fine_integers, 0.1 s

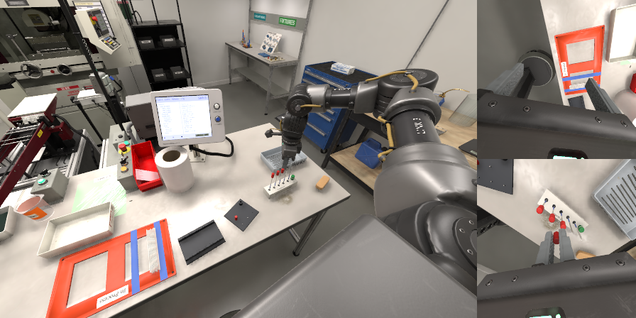R 474 -479 196, 0 1 -100, 75 -66 -1, 11. L 421 402 348, 1 -1 -100, 87 -50 1, 110. Base. Camera 121 -43 723, 62 -37 -69, -51 -86 0
47404,-47949,19555,-28532,-12893,-43,1066,42080,40157,34821,27108,15684,14,11000,0,0,0

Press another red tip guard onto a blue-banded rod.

48275,-51374,18736,-28584,-13067,-6,0,42072,40187,34814,27109,15685,10,11000,-14,-10,-1
